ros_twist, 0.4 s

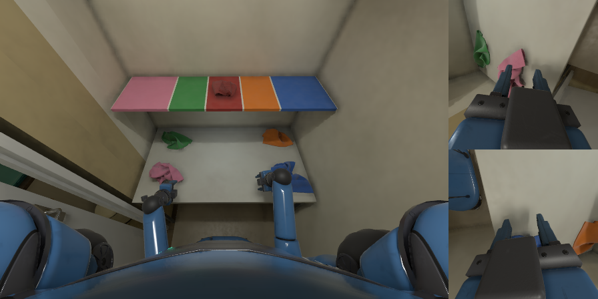R 429 -192 931, 30 17 -94, 93 15 33, 55. L 406 271 928, 64 -3 -77, -77 6 -64, 46. Base. Head 0 54. Camera 100 0 1697, 58 0 -81, 0 -100 0

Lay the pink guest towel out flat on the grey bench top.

right_twist: {linear: {x: 0.000, y: 0.000, z: 0.000}, angular: {x: 0.00, y: 0.00, z: 0.00}}
right_gripper: {position: 0.055}
left_twist: {linear: {x: 0.053, y: 0.027, z: -0.068}, angular: {x: -0.01, y: -0.24, z: 0.46}}
left_gripper: {position: 0.041}
cmd_vel: {linear: {x: 0.001, y: 0.000}, angular: {z: 0.000}}
head: {pan: 0.00, tilt: 0.00}
